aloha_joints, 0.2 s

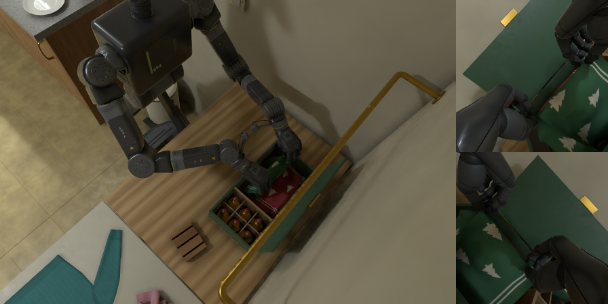R joints 44 15 -56 83 7 -58 40, 592 -22 911, 30 -1 -95, 91 29 28, 0, tips 18 47 121, 24 60 125, 4 58 125, -13 54 122, -27 56 110. L joints 28 13 -22 89 13 -57 5, 597 139 914, 30 0 -96, -91 29 -28, 0, tips 13 -48 120, 20 -58 124, 4 -58 124, -13 -55 122, -28 -57 109. Torso joints 381. Base. Camera 692 -449 2052, -23 35 -91, 75 66 7
[0.485, 0.231, -0.389, 1.557, 0.229, -0.994, 0.093, 0.00, 0.013, -0.048, 0.120, 0.020, -0.058, 0.124, 0.004, -0.058, 0.124, -0.013, -0.055, 0.122, -0.028, -0.057, 0.109, 0.760, 0.256, -0.969, 1.455, 0.114, -1.007, 0.695, 0.00, 0.018, 0.047, 0.121, 0.024, 0.060, 0.125, 0.004, 0.058, 0.125, -0.013, 0.054, 0.122, -0.027, 0.056, 0.110, 0.381, 0.000, 0.000, 0.000]

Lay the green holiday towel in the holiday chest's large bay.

[0.490, 0.227, -0.391, 1.532, 0.226, -0.969, 0.089, 0.00, 0.019, -0.069, 0.108, 0.020, -0.042, 0.118, 0.005, -0.051, 0.121, -0.013, -0.056, 0.122, -0.028, -0.057, 0.109, 0.764, 0.249, -0.969, 1.429, 0.114, -0.988, 0.692, 0.00, 0.019, 0.070, 0.108, 0.020, 0.041, 0.117, 0.005, 0.050, 0.121, -0.013, 0.053, 0.122, -0.027, 0.056, 0.110, 0.381, 0.000, 0.000, 0.000]
